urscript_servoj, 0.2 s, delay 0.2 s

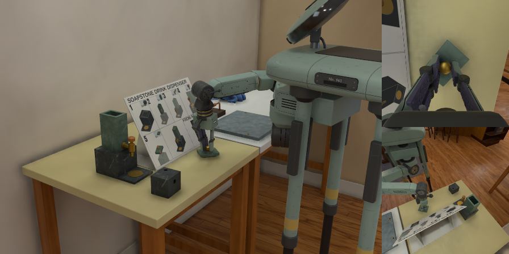R joints 59 105 -80 131 -77 96 -28, 582 14 44, 3 -18 -98, -98 -19 0, 20. Torso joints 594. Base. Camera -508 1244 718, 65 -68 -34, -72 -69 0
servoj([1.0221, 1.8368, -1.4024, 2.2821, -1.3455, 1.6813, -0.4918])
rq_move(212)
set_torso([0.594])
set_base([0.000, 0.000, 0.0000])

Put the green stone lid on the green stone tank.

servoj([1.0279, 1.8657, -1.3392, 2.2601, -1.2844, 1.7139, -0.5051])
rq_move(232)
